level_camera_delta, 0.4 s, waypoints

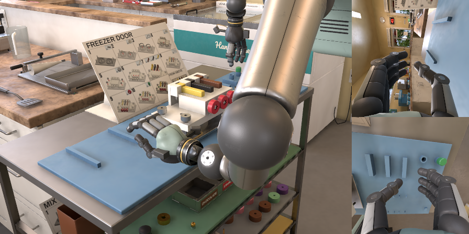R 220 452 1527, 0 100 9, 52 -8 85, 34, tips 0 -26 145, 23 24 146, 0 25 147, -23 24 146. L -108 433 863, -76 0 65, 0 100 0, 14, tips 0 17 145, 23 -15 147, 0 -15 147, -23 -15 147. Base. Camera 566, -2 42 91, 100 4 0

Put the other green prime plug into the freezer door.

R531523604499539493499t500500500i500499500m500500499r500500500 L500500500500500500500t500500500i500500500m500500500r500500500
